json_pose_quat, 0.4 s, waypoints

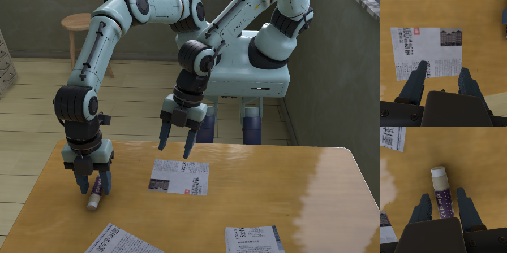R 516 -351 26, 8 1 -100, 1 -100 0, 42. L 428 -173 73, 26 -22 -94, -26 -95 15, 52. Camera 991 -113 609, -77 -3 -64, -4 100 0
{"right": {"position": [0.516, -0.351, 0.026], "rotation": [0.003, -0.999, -0.005, -0.041], "gripper": 0.042}, "left": {"position": [0.428, -0.173, 0.073], "rotation": [0.094, 0.978, -0.118, 0.146], "gripper": 0.052}}

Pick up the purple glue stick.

{"right": {"position": [0.516, -0.350, 0.017], "rotation": [0.003, -0.999, -0.006, -0.042]}, "left": {"position": [0.415, -0.178, 0.091], "rotation": [0.126, 0.979, -0.078, 0.140], "gripper": 0.050}}
